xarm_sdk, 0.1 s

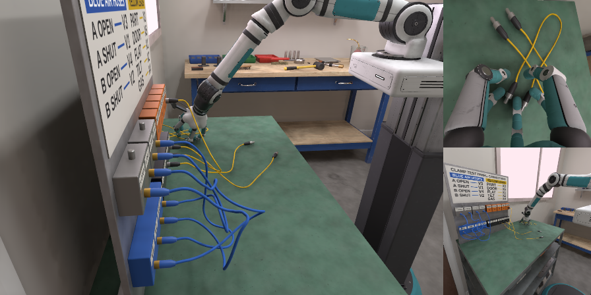R 792 -98 35, 41 -37 -83, -83 -54 -17, 50, tips 0 -33 147, 31 -10 147, 19 27 147, -20 27 147, -31 -10 147. Base. Camera 638 1001 520, 1 -90 -45, -100 -1 1
arm.set_servo_cartesian([791.8, -98.1, 34.7, -168.5, -32.0, -63.1])
arm.set_gripper_position(270)
arm.move_thumb(0.0, -33.1, 146.8)
arm.move_index(30.9, -10.5, 147.0)
arm.move_middle(19.2, 26.7, 146.9)
arm.move_ring(-19.6, 27.0, 146.7)
arm.move_little(-31.4, -10.0, 146.7)
base.move(0.0, 0.0, 0.0)

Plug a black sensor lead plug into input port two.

arm.set_servo_cartesian([795.7, -102.1, 24.8, -168.3, -32.1, -63.1])
arm.set_gripper_position(226)
arm.move_thumb(0.0, -27.1, 146.8)
arm.move_index(24.9, -8.5, 147.0)
arm.move_middle(16.2, 21.7, 146.9)
arm.move_ring(-16.6, 22.0, 146.7)
arm.move_little(-26.4, -8.0, 146.7)
base.move(0.2, 0.1, 0.0)
